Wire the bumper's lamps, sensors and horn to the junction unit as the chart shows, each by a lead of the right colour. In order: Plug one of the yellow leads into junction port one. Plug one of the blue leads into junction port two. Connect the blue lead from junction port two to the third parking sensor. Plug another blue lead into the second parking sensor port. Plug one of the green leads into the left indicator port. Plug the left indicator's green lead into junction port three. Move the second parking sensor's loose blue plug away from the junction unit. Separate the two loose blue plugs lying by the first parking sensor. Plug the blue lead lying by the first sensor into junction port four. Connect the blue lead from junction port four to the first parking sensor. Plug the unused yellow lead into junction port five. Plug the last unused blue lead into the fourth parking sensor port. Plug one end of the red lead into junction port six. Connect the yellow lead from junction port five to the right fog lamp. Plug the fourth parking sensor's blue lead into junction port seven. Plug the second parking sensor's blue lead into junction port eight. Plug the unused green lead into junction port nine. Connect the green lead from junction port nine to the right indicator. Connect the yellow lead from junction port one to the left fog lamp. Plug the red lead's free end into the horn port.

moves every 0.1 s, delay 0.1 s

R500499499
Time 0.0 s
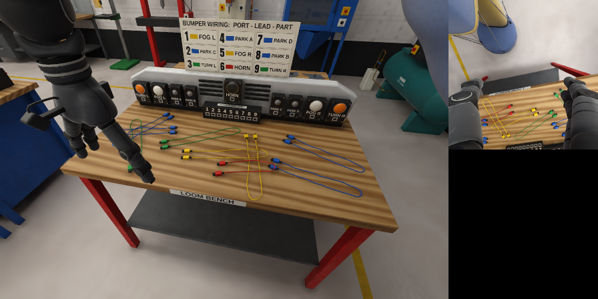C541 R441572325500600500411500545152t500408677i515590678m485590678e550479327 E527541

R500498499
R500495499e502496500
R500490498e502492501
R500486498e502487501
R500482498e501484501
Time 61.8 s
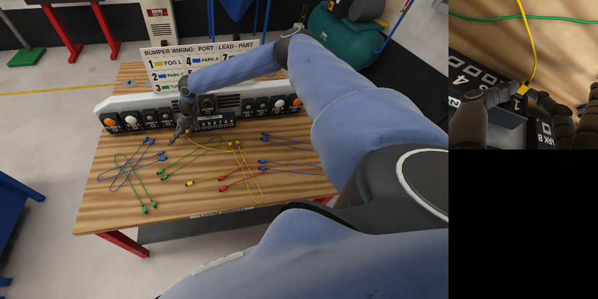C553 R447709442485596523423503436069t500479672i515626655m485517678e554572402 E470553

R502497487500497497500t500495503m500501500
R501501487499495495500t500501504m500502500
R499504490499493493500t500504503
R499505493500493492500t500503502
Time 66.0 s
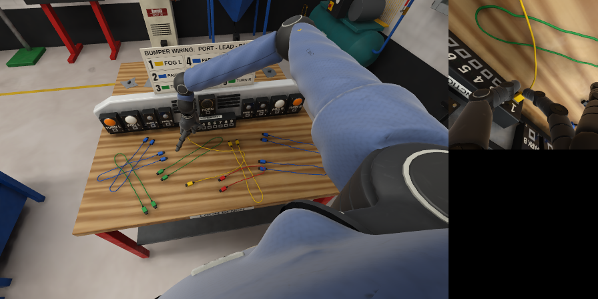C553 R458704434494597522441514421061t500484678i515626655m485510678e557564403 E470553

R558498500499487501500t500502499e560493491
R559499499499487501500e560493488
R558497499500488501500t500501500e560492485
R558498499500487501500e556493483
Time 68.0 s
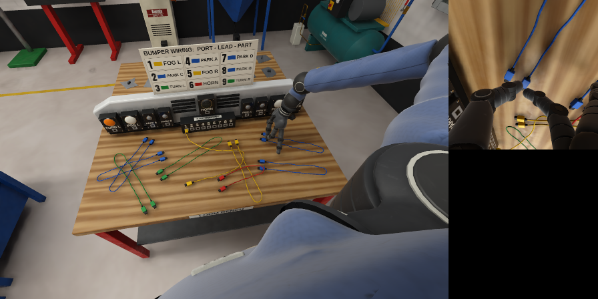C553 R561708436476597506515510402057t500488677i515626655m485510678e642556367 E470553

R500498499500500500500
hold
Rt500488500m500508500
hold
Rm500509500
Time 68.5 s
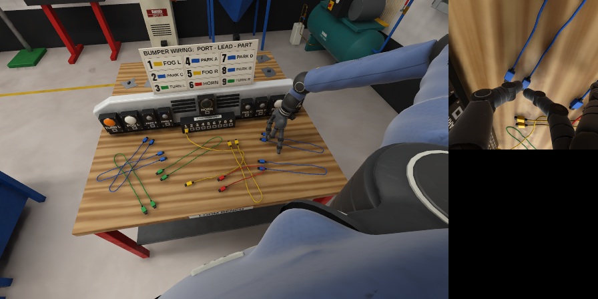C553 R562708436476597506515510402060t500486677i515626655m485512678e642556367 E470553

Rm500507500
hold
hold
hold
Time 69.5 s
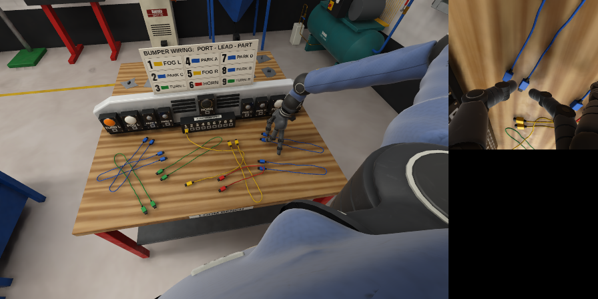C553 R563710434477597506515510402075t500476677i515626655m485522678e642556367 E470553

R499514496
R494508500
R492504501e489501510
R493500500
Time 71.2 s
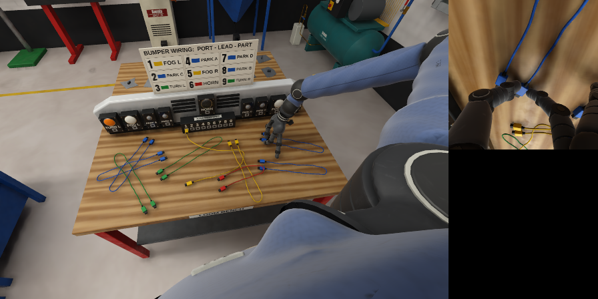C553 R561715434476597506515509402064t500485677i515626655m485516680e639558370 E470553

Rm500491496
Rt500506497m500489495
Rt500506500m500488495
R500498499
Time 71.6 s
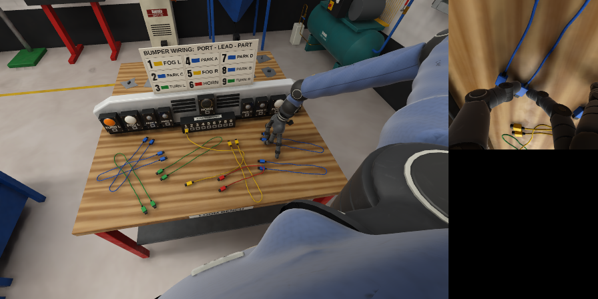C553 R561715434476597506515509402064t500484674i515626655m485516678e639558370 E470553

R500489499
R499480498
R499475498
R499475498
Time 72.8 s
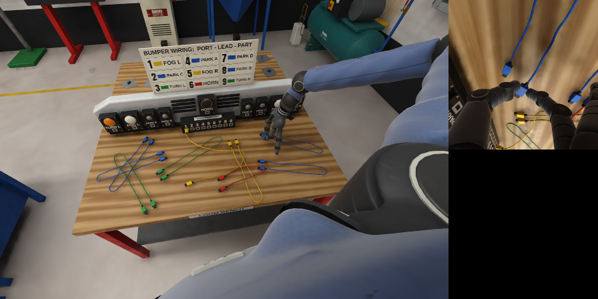C553 R557705434476597507511510401065t500484677i515626655m485516678e642555366 E470553

R448495493500516499500e473503523
R442496493500517500500e468503526
R441495494500518500500
R441496492500518500500
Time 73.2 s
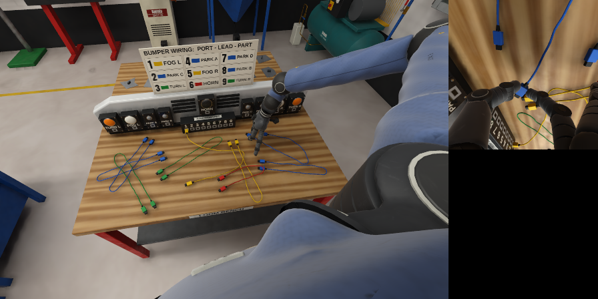C553 R536704432480597512488509401065t500484677i515626655m485516678e633556375 E470553

R440496493500518500500
R441496492500518499500e453507528
R440496493500518499500e448507528
R440497493500518499500e446508526
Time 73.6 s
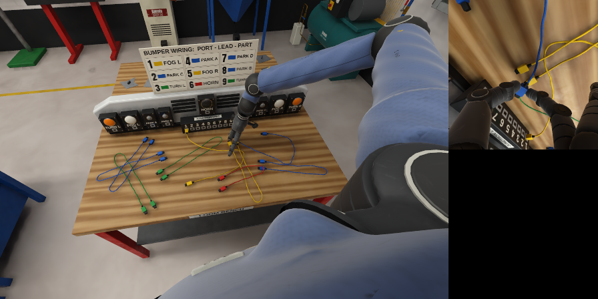C553 R510703429484597517461509408065t500484677i515626655m485516678e615559386 E470553

R441498493500518499500e443509524
R440498493501518500500e441511521
R440498493501518500500e439513518
R442498493500518500500e438513515
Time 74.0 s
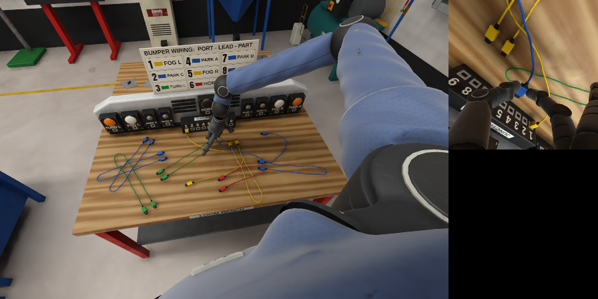C553 R486703426490597521438510422065t500484677i515626655m485516678e592563396 E470553

R445500495500517499500e438510513
R456504504500513499500
R469509513500508500500
R484512519500504500500
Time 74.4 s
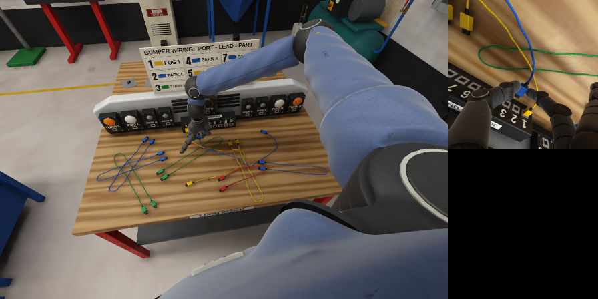C553 R466705427496598522423510437065t500484677i515626655m485516678e567567402 E470553

R493512520
R498506513
hold
hold
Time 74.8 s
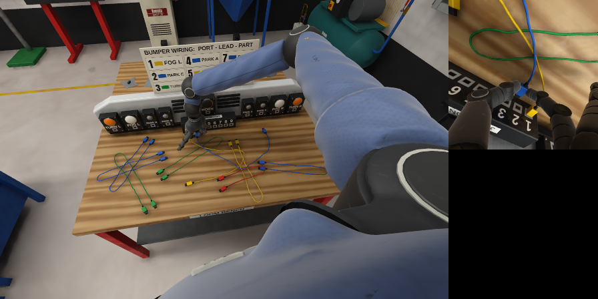C553 R462709434496598521422510439065t500484677i515626655m485516678e560571402 E470553

hold
hold
R500499499
hold
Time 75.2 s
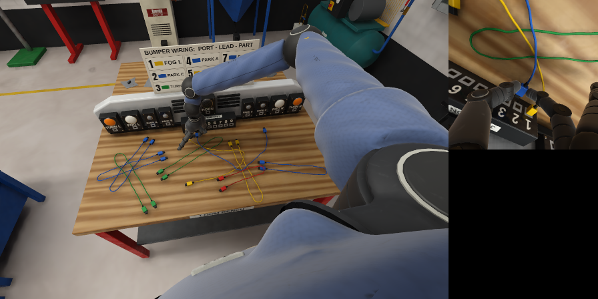C553 R462709434496597522422510439065t500484677i515626655m485516678e560571402 E470553

R501499499
hold
R500499499
hold
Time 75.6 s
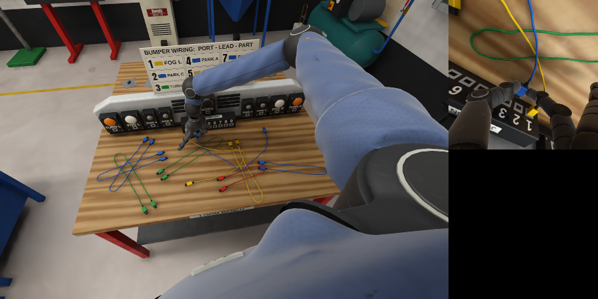C553 R462709434496597522422510439065t500484677i515626655m485516678e560571402 E470553

hold
R494498502
R488498505501499499500
R486498507501498499500
R487498508501498499500
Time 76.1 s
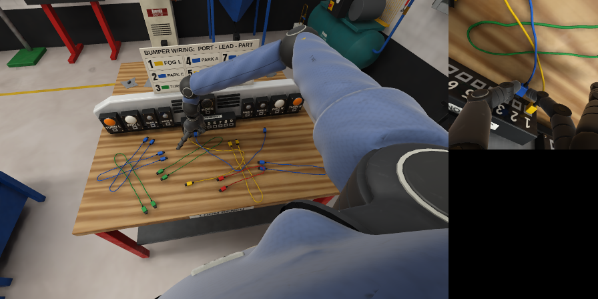C553 R459709436496597522422511438065t500484677i515626655m485516678e557571402 E470553

R492497508
R496497506e489498501
R499498503e494500500
Re496501500
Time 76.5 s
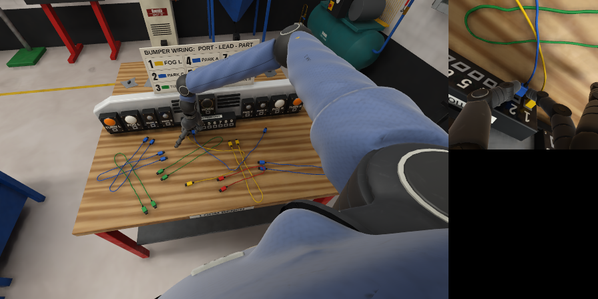C553 R456709440497597523423512437065t500484677i515626655m485516678e553570402 E470553

hold
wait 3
R499498498
hold
hold
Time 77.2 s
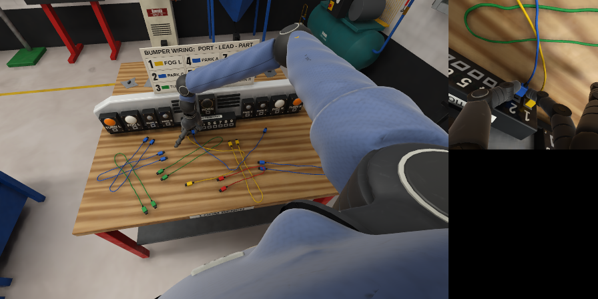C553 R456709440496597523423512437065t500484677i515626655m485516678e553570403 E470553

hold
R499498504500498499500
R499498509500497499500
R499498508
Rt500500501m500498500
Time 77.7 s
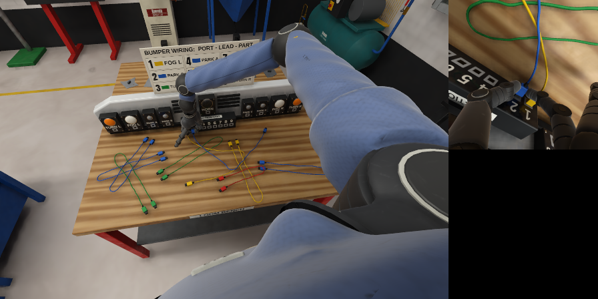C553 R456709441497597522425512435064t500484677i515626655m485516678e552570403 E470553

Rm500495500
R497499503t500499500m500493499
Rt500501499m500491499
Rt500503498m500491498
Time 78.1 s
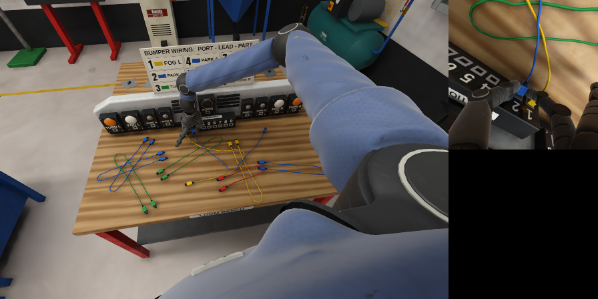C553 R456709443497597522426512434066t500482678i515626655m485515679e551570403 E470553

R497499501t500506497
R498499498501503500500t500509496m500493497
R498499497t500511495m500495496
R498499501500501500500t500513494m500497497
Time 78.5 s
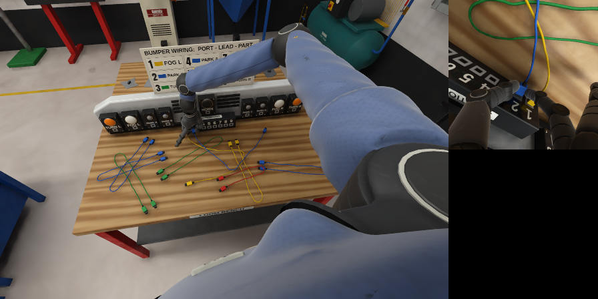C553 R456709442497597523425513435066t500481677i515626655m485513679e552570403 E470553

R498498505500499500500t500515494m500498497
R497498505t500516494
Rt500514496m500495499
Rt500511498m500491500
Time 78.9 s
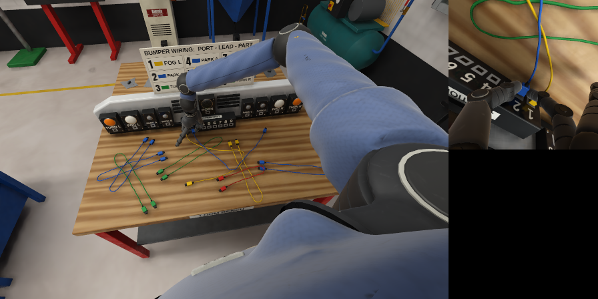C553 R456709443496597522426512434063t500487675i515626655m485518677e552570403 E470553

Rt500507500m500492501
Rt500503500m500492501
Rt500500499m500490500
Rt500498499m500487497
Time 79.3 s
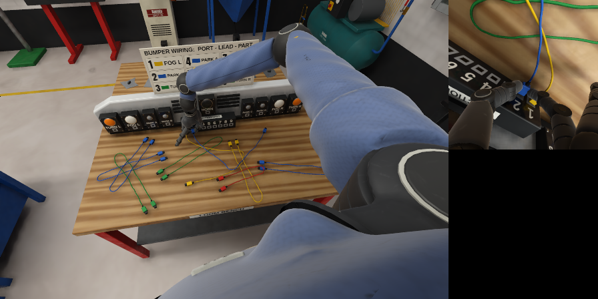C553 R456709443496597522426512434063t500487677i515626655m485518680e552570403 E470553

R497500500t500497498m500485494
R499500496t500498497m500490495
R501500492
R503499489
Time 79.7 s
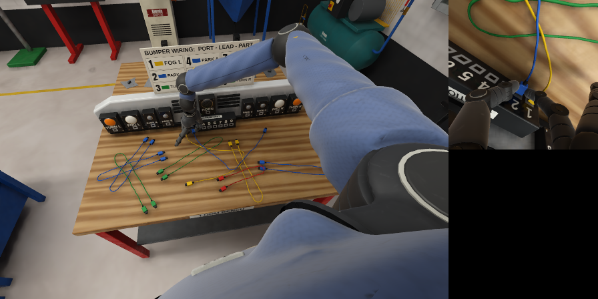C553 R456709443496597523425512435067t500480677i515626655m485513679e552570403 E470553

R505498487500501500500t500508501m500504500
R509498487499503500500t500508503m500508500
R512499486498504500500t500508503m500509500
R512499487498504500500t500504501
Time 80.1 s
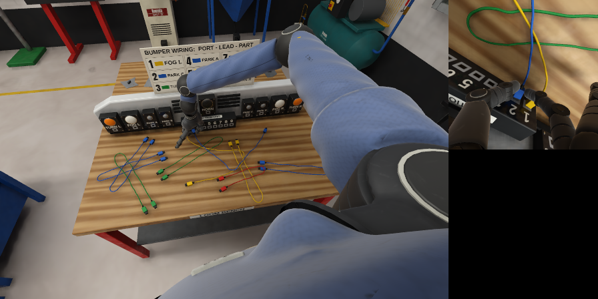C553 R458709438497597522424512436064t500484677i515626655m485514678e555570402 E470553

R509499490499503500500t500499499m500499500
R504499494t500497498m500496500
hold
Rm500497500
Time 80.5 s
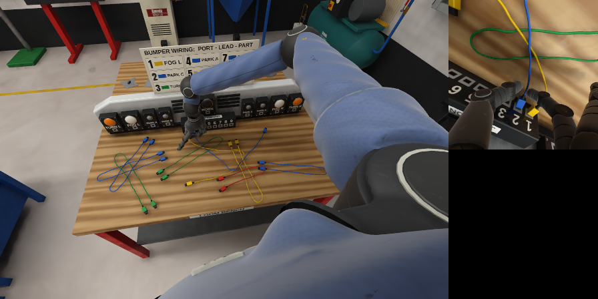C553 R462709434497598521421511439063t500486677i515626655m485518678e558571402 E470553

hold
R500498496
R501498492
R502496488
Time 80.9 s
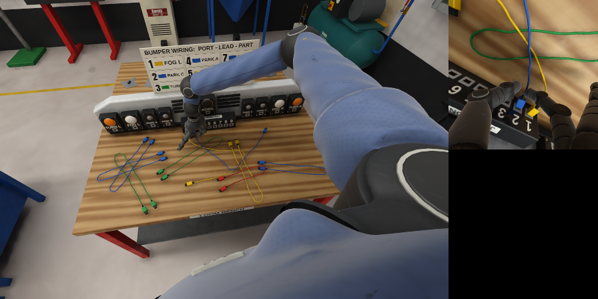C553 R462709434498598521421511439063t500484677i515626655m485515678e559571402 E470553

R502491486
R502482485e505491501
R502472481e507486501
R502468480e508485501
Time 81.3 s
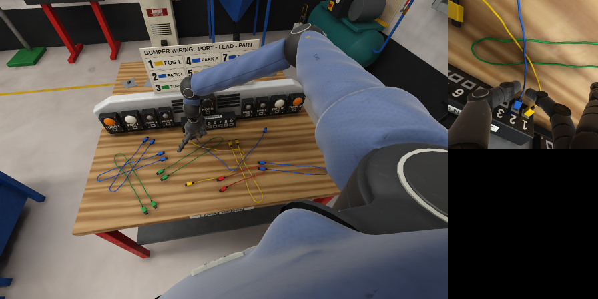C553 R463706429497598521421511439063t500484677i515626655m485515678e561569402 E470553

R502472483e507487501
R502481488
R501490494
hold
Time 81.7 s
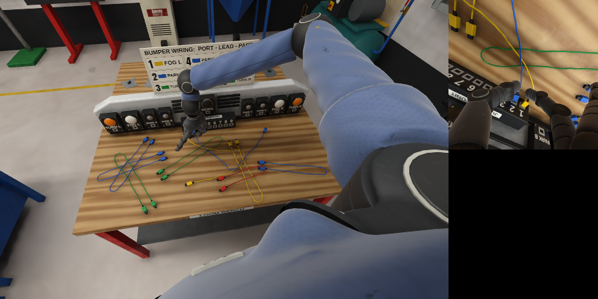C553 R464695422497598521421511439063t500484677i515626655m485515678e564563403 E470553

hold
hold
R494505506500502500500
R489513515501505501500
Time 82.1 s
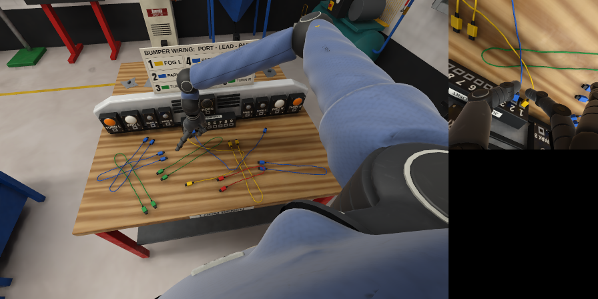C553 R464694422498598521421511439063t500484677i515626655m485515678e564563403 E470553

R483521523502507502500
R480525527502508502500
R483522523502507502500e478516499
R487515517502506502500
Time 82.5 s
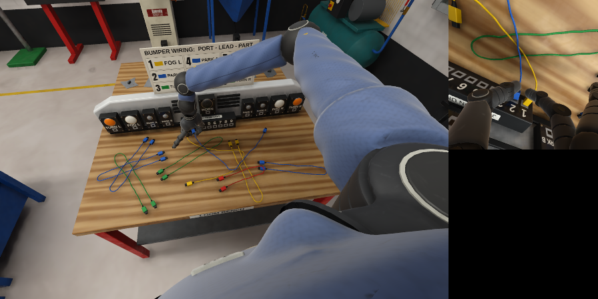C553 R458703432498598522416510447063t500484677i515626655m485515678e556569403 E470553

R494506508
R498500501
R500498499
hold
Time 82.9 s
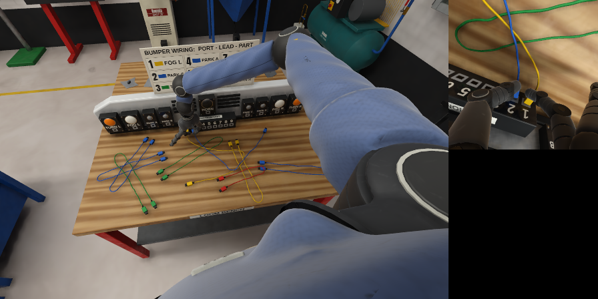C553 R455708436498597523413510452063t500484677i515626655m485515678e552572402 E470553

hold
hold
R499498499
R499498499
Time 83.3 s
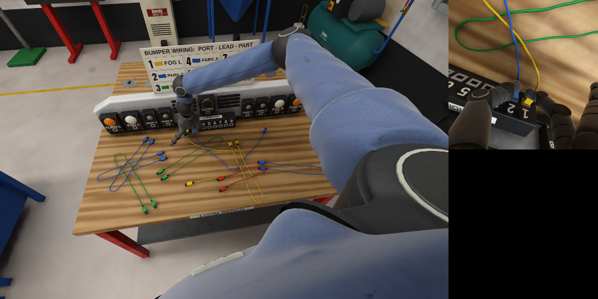C553 R454708436497597524413510451063t500484677i515626655m485515678e552572402 E470553

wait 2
Rt500488500m500510500
hold
Rm500510500
Rt500496500
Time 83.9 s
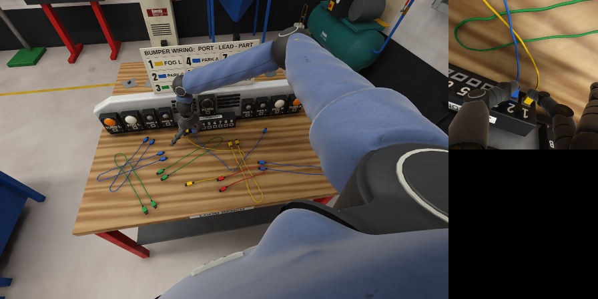C553 R454708437497597524413509451075t500476677i515626655m485521678e552572402 E470553

hold
hold
Rm500501500
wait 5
R500498498
hold
R500498499
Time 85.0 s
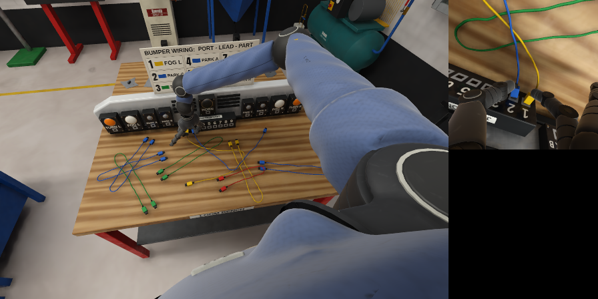C553 R454708436497597524413509451081t500472677i515626655m485527678e552572402 E470553

R500498499
R500498497
R503495491500497500500
R506491485500494500500
R508489484500489500500
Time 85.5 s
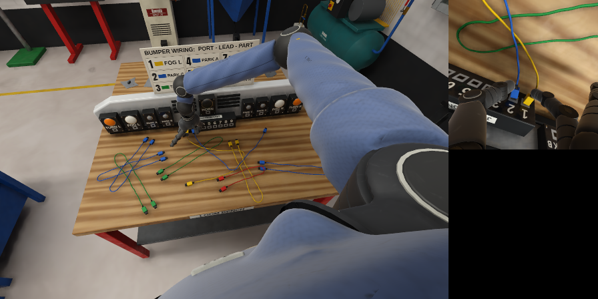C553 R455707434497597524415510449081t500472677i515626655m485527678e553571402 E470553

R509491490500486500500
R506499509500487500500
R502506527500489500500e500500500
R499508529500492500500e496502500
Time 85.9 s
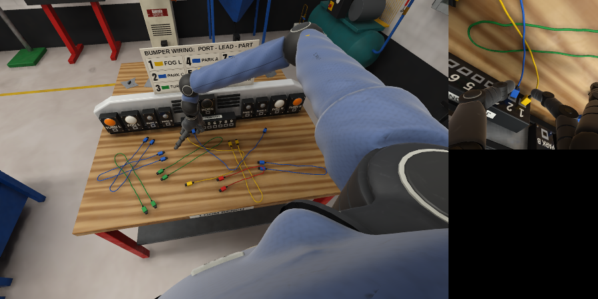C553 R458705435492597523425510434081t500472677i515626655m485527678e560569403 E470553

R499505521500495500500e496502500
R499502510
R500498502
Rt500497500
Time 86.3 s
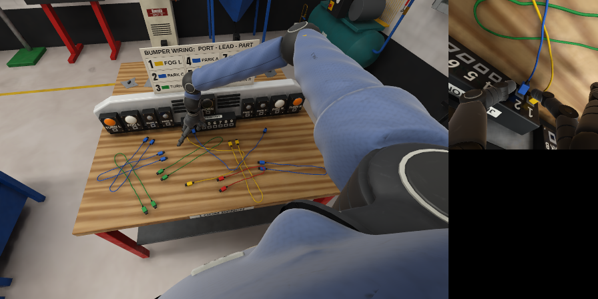C553 R458708442491597522429510430079t500474676i515626655m485527678e558569403 E470553

Rt500496500
R499499500500499500500t500501500m500496500
Rt500503501
Rt500505501
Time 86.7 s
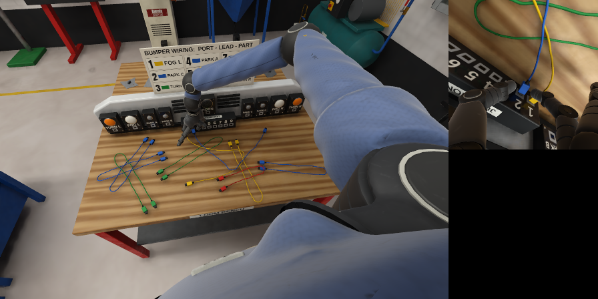C553 R458707443491597523430510430078t500475676i515626655m485525678e558569403 E470553

Rt500506501
hold
Rt500501500
Rt500496500
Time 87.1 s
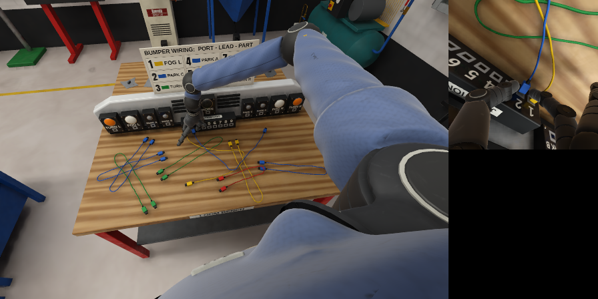C553 R458708443491597522430510430070t500481677i515626655m485523678e558569402 E470553

R500498498t500492499
Rt500488499
Rt500488499
Rt500489500
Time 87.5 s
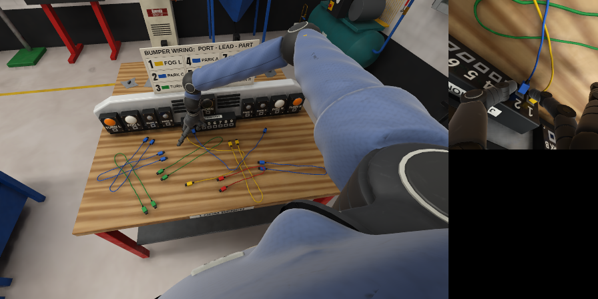C553 R458707443491597522430510429077t500475675i515626655m485523678e558569403 E470553

Rt500493502
Rt500498504
R500499501t500505504
R497504497499498500500t500507504
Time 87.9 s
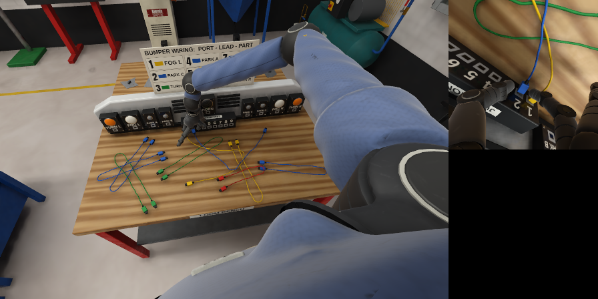C553 R458707443491597523430510430081t500471677i515626655m485523678e558569403 E470553

R493510491499496501500t500510501
R493513490t500507499
R496512493500498500500t500501497
R498510496t500494497
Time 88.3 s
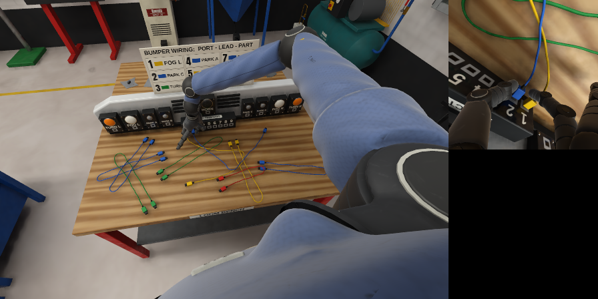C553 R456712440490597522432509427072t500479679i515626655m485522678e557571402 E470553

R499509498t500492497m500502501
Rt500492497m500504502
Rt500498499m500506503
Rt500503501m500509504
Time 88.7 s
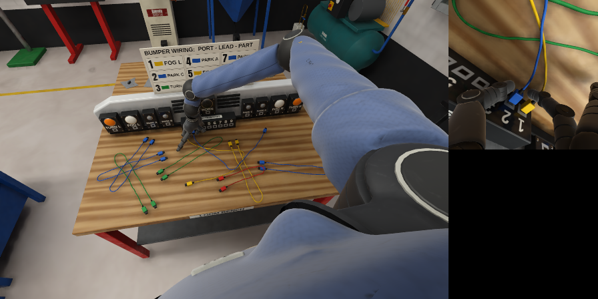C553 R455715440489597522433509427079t500471675i515626655m485519677e556573402 E470553

Rt500508502m500512504
R500501498t500508502m500514503
R500500498t500503501m500514502
R499499498m500513501
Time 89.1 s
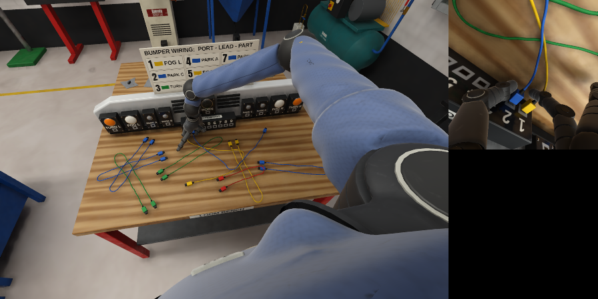C553 R455715440489597522432509427074t500478677i515626655m485523679e556573402 E470553

R499498497t500497498m500508500
Rt500497498m500502500
Rt500496497m500499500
Rt500499500
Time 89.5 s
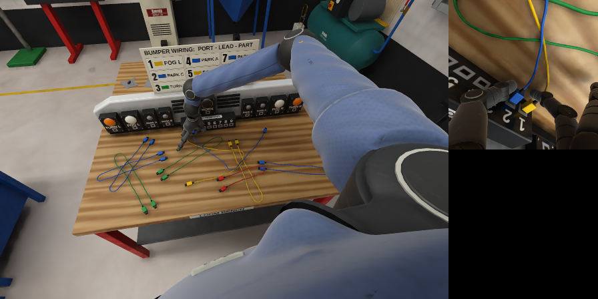C553 R455714440489597522432509427077t500475676i515626655m485524678e557573402 E470553

R500500498t500501501m500500501
R500502499
R500504499m500501501
Rt500502501
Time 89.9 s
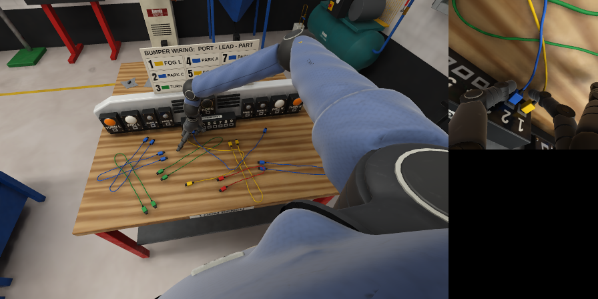C553 R455715440489597522433509427076t500475676i515626655m485521678e556573402 E470553

hold
Rt500501500
hold
Rt500514499m500489500
Rt500518497m500486497
